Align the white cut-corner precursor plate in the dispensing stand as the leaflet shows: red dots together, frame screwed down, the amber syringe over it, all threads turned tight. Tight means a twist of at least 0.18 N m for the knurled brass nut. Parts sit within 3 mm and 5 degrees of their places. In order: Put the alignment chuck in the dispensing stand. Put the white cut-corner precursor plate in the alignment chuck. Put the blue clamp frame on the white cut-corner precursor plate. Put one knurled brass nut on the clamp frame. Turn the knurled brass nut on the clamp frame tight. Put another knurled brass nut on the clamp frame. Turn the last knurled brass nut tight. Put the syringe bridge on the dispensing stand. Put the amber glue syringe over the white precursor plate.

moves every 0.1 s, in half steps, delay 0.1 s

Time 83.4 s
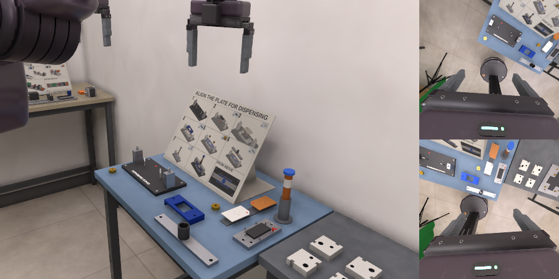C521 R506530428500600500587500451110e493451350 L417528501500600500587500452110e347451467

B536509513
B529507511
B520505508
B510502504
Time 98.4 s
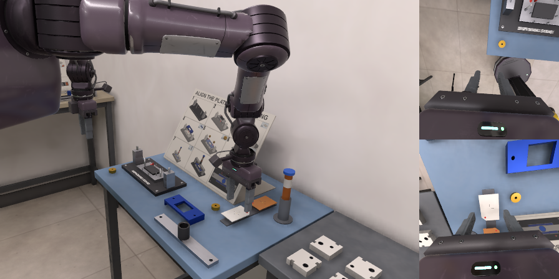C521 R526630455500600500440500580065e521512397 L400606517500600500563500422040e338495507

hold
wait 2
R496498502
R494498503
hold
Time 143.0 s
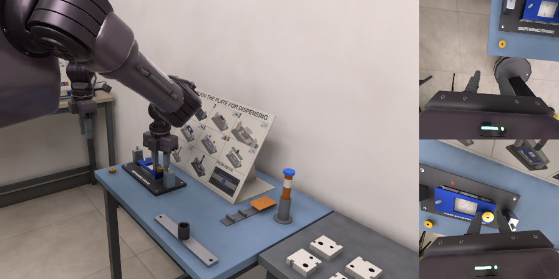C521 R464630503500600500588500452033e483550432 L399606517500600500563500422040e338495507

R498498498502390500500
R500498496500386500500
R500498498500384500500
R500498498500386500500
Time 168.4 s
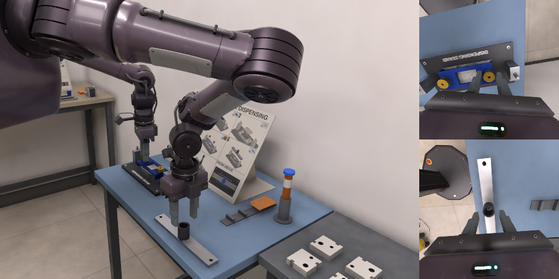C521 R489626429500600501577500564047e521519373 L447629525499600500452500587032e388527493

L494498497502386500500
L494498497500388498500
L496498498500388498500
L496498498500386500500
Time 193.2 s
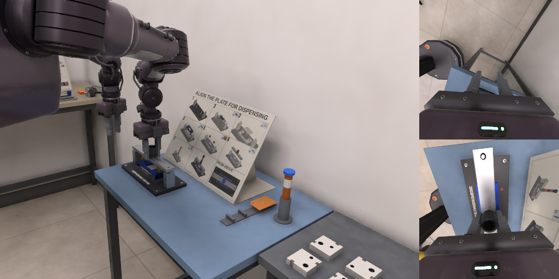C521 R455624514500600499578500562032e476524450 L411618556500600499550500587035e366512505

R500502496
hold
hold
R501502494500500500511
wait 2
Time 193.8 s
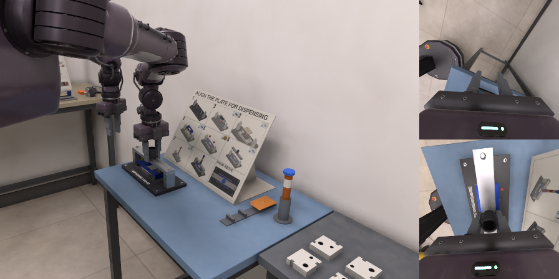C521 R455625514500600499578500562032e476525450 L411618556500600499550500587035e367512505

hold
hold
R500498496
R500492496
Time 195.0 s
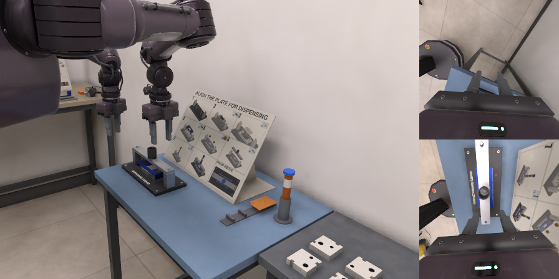C521 R467604506501600500573499568047e491508444 L411618556500600499550500587035e366512505

R604476435e565474437
R605474439498502500500
R603470443498510500500
R602466447500516500500
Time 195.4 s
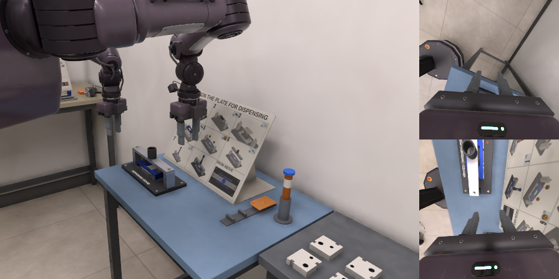C521 R490598493500600499571500570047e507501429 L412617556500600499550500587035e366512505

R604464451500524500500
R606466449500528500500
R608470449500526498500e522484450
R606480447498522498500
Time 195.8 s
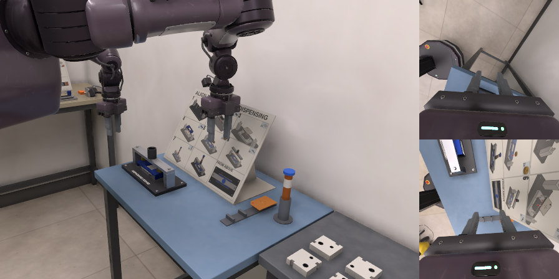C521 R510592483499600500581500558047e516499413 L412617556500600499550500587035e366512505

R605492445500516500500
R603506441500510500500
R601518439
R597526438
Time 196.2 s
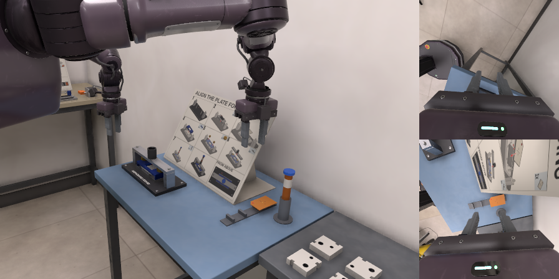C521 R537591470499600500588501547047e520498402 L412617556500600499550500587035e367512505

R589528439
R576526446500498498500
R554518462
R529510477500498498500
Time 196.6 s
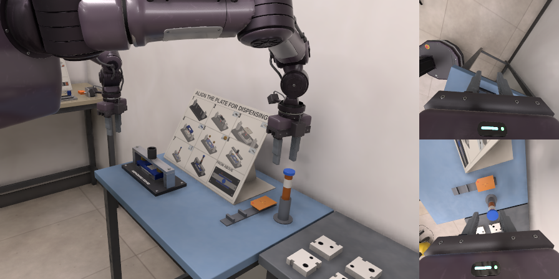C521 R556597457500600500588500547047e522501396 L412617556500600499550500587035e367512505

R509502491
hold
R496498500500500500500
hold
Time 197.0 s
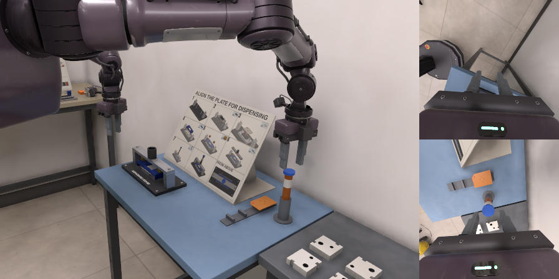C521 R559598456500600500588500548047e522502396 L412617556500600499550500587035e367512505

hold
hold
hold
R494496499
R492496501
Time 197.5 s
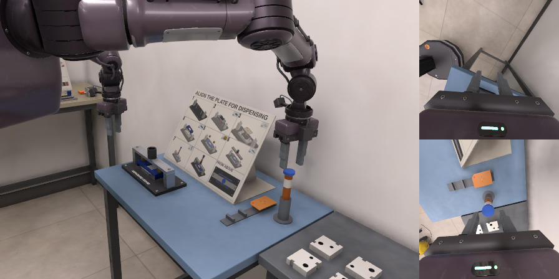C521 R559599456500600500588500548047e522502396 L412617556500600499550500587035e367512505

hold
hold
hold
R494512497
R494528497
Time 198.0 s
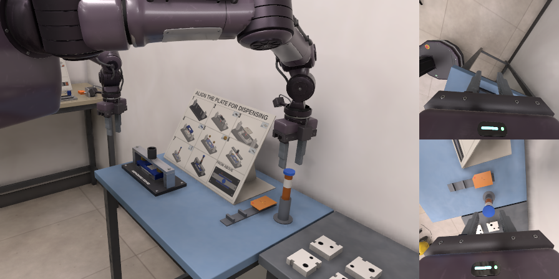C521 R559598456500600500588500548047e522502396 L412617556500600499550500587035e367512505

R494538495
R496540498
R496538498
R496528500
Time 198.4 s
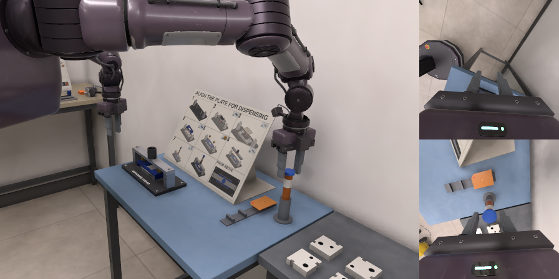C521 R558606456500600500588500548047e522506398 L412617556500600499550500587035e367512505

R496512498
R496502498
hold
R496496498500500500460
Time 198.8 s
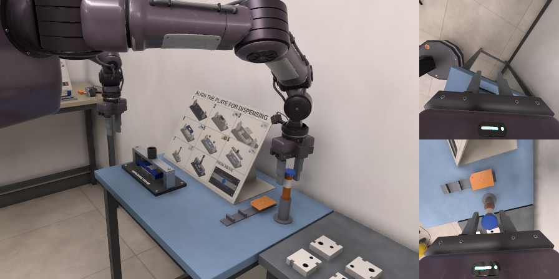C521 R558611456500600500588500548047e521508399 L412617556500600499550500587035e367512505

R496496500500500500460
R496498500500500500460
hold
hold
R496496498500500498469
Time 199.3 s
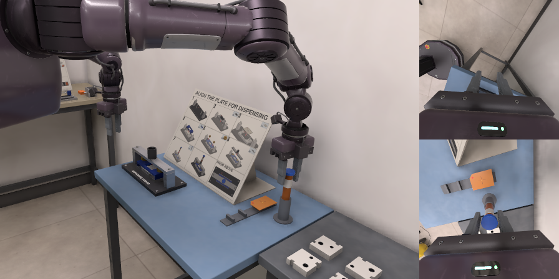C521 R558611456500600500588500548031e521508399 L412617556500600499550500587035e367512505

hold
R498496498500500500500
hold
R496498498
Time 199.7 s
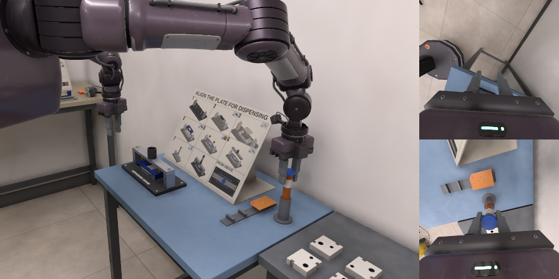C521 R558611456500600500588500548030e521508399 L412617556500600499550500587035e367512505

hold
hold
hold
R496478498
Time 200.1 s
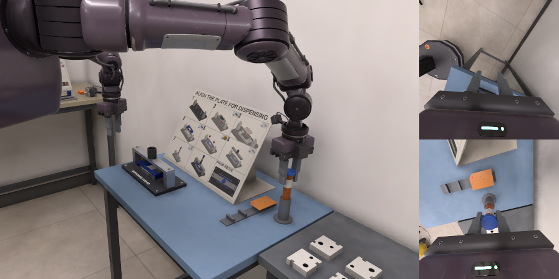C521 R558611456500600500588500548030e521508399 L412617556500600499550500587035e367512505

R496458498
R496434500e500468500
R494422499
R492434501
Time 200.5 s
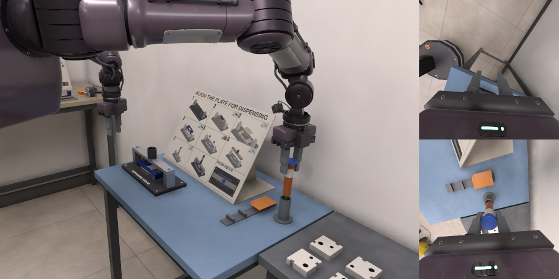C521 R558600456500600500588500548030e522504396 L412617556500600499550500587035e367512505

R483458504
R456472517
R426474532500502500500
R403468544
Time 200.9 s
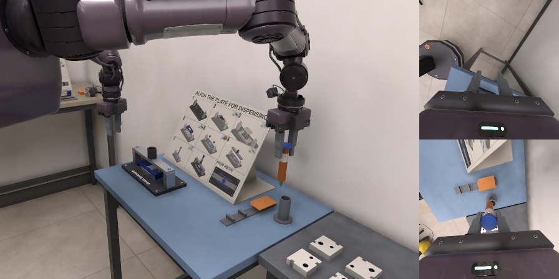C521 R552592459500600500588500548030e522499394 L412617556500600499550500587035e367512505

R388464550500502500500e493484529
R381464553e487472545
R381466553e482470554
R383468556500502502500e475464564
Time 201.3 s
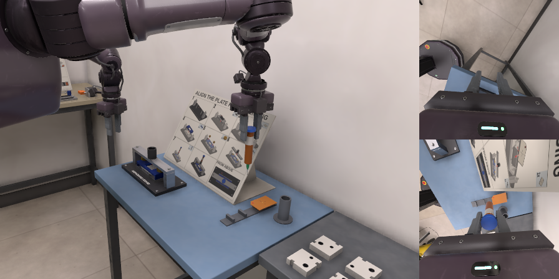C521 R528584471501600500588499547030e521495398 L412617556500600499550500587035e367512505

R387468558e470468571
R395470559e461468578
R397476559500498500500e455472580
R395486563e451488583
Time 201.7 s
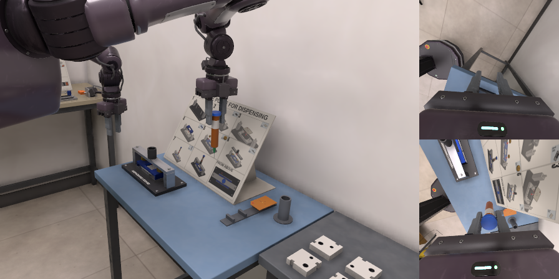C521 R504578484500600499589500546030e515488411 L412618556500600499550500587035e367512505

R390498566e446504587
R388508566500498500500e438510588
R386514564e430514585
R387518562e423522582
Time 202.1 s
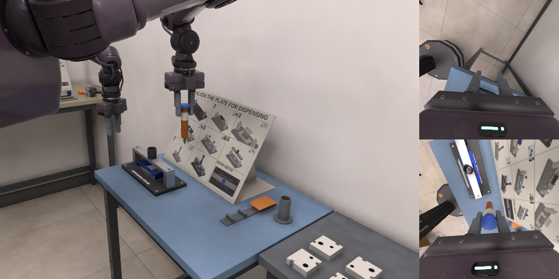C521 R481579499501600499588500547030e503486429 L412617556500600499550500587035e367512505

R391518560e415526577
R406516552502498500500e419522564
R425516538e430520547
R458522519
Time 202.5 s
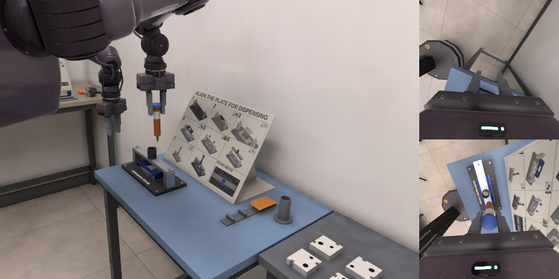C521 R458583512501600499588500548030e486490445 L411618556500600499550500587035e366512505

R485530506
R500534500
R502536496
R503526494
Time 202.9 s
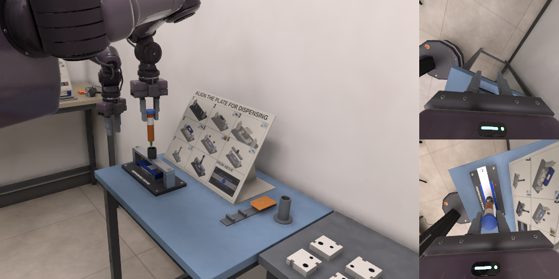C521 R454590515500600500588500548030e481495449 L411617556500600499550500587035e366512505

R500512496
R500504496
hold
R500500496
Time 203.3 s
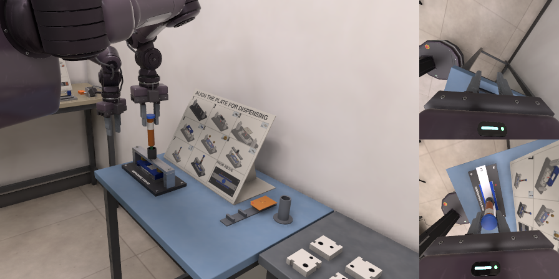C521 R454593515500600500588500548030e481497449 L411618556500600499550500587035e366512505

hold
hold
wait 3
R505498494
R505498492
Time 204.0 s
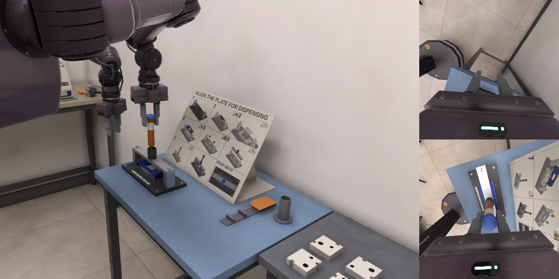C521 R454593515500600500588500548030e481497449 L411618556500600499550500587035e366512505

hold
hold
hold
R500502496500500502500
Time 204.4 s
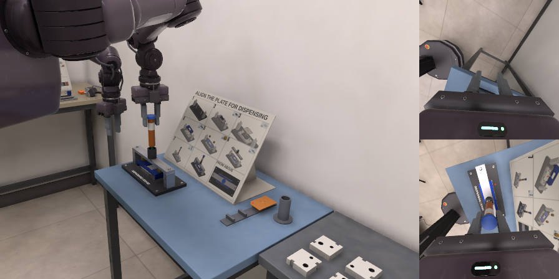C521 R455593514500600500588500548030e481497449 L411618556500600499550500587035e366512505

R500506496
R500508496500500502500
R500510496
R500516496
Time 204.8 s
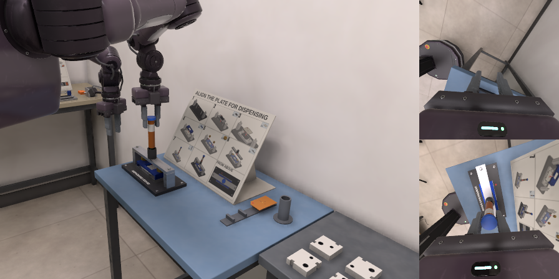C521 R455595514499600500588501548030e482498449 L411618556500600499550500587035e366512505

R500522496
R500524496
R500526496
R500524496
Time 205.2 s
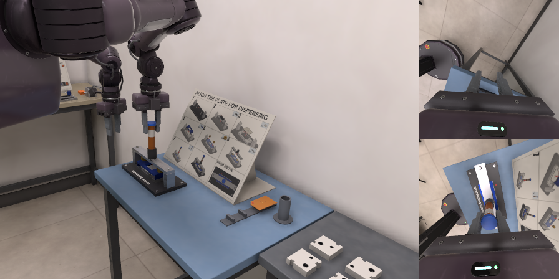C521 R455600514499600500588501548030e481501450 L411618556500600499550500587035e366512505

R500520496
R500512496
R500506496
hold
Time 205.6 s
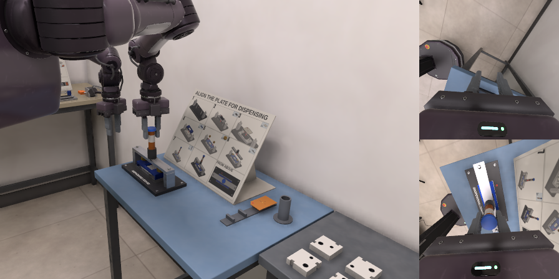C521 R455604514499600500588501548030e480504450 L411618556500600499550500587035e366512505

hold
R500498496502500500511
hold
hold
hold
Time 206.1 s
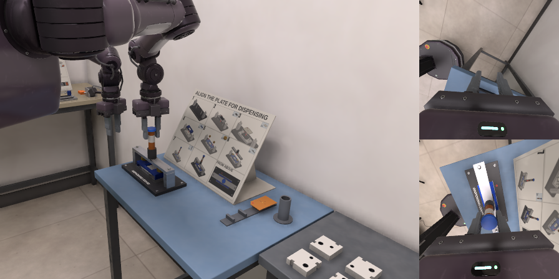C521 R455604514499600500588501548037e481504450 L411618556500600499550500587035e366512505

R500496496500500500529
R500484496
R500468496
R500448496e496470500
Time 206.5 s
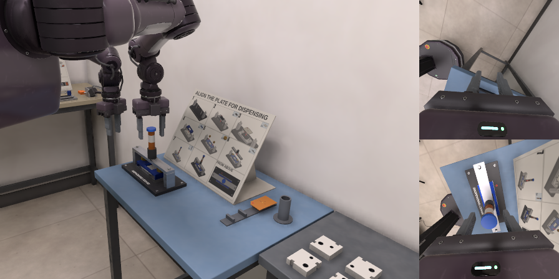C521 R455603514499600500588501548070e481504450 L411618556500600499550500587035e366512505

R497432494e500460496
R482440480e500466496
R464460466
R443478448
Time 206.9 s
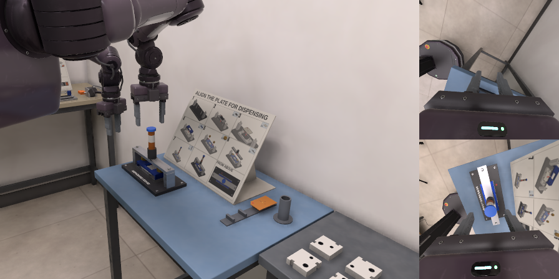C521 R453591513499600501588501548070e483495448 L411617556500600499550500587035e366512505

R425486435
R419492433e492492503
R426494438e481480506
R445496452e483486506
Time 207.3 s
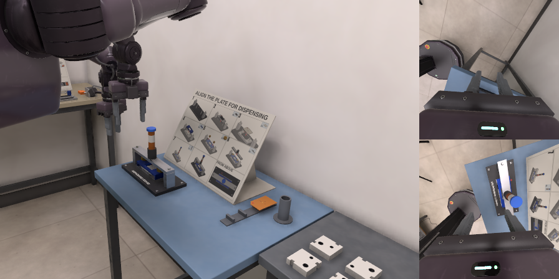C521 R438587501499600501588500548070e484493447 L411618556500600499550500587035e366512505

R467496470
R486498484498500502500
hold
hold
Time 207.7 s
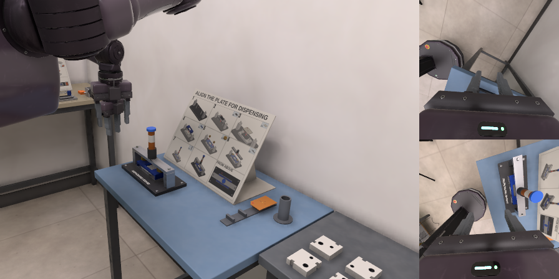C521 R430587494499600500588501548070e482491448 L411618556500600499550500587035e367512505

hold
hold
hold
hold
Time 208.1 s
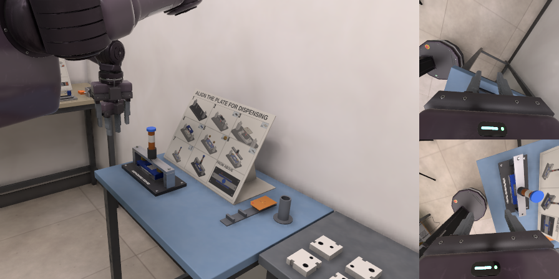C521 R430587494499600500588501548070e482491448 L411618556500600499550500587035e367512505

hold
hold
hold
hold
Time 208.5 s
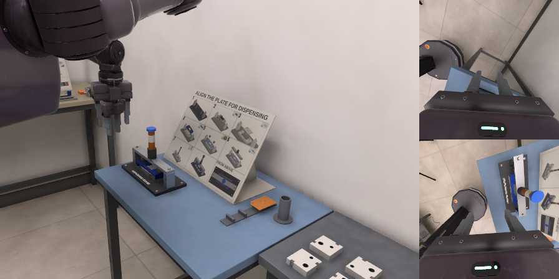C521 R430587494499600500588501548070e482491448 L411618556500600499550500587035e367512505

hold
hold
hold
hold
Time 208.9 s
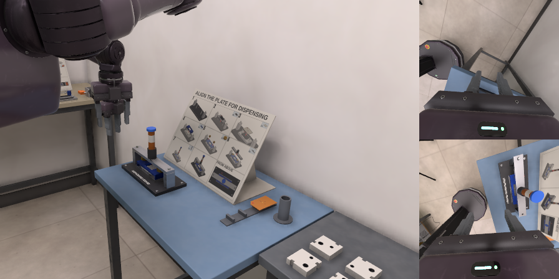C521 R430587494499600500588501548070e482491448 L411618556500600499550500587035e367512505

done
